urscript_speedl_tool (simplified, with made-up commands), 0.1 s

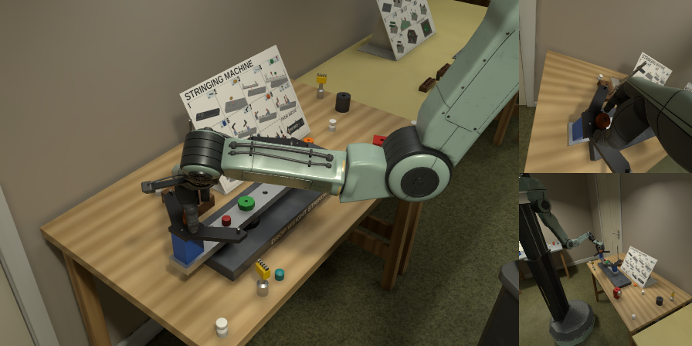R -141 709 814, 0 100 0, -27 0 96, 27, tips 19 24 148, 20 89 149, 8 52 89, -13 48 79. Base. Camera 895, 0 59 81, 100 -1 0

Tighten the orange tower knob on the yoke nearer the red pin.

speedl(in_tool([0.000, 0.000, 0.000, 0.00, 0.00, 0.00]), a=5)
rq_move(209)
set_thumb([0.000, 0.000, 0.000])
set_index([0.000, 0.000, 0.000])
set_middle([0.000, 0.000, 0.000])
set_ring([0.000, 0.000, 0.000])
set_base([0.000, 0.000, 0.00])
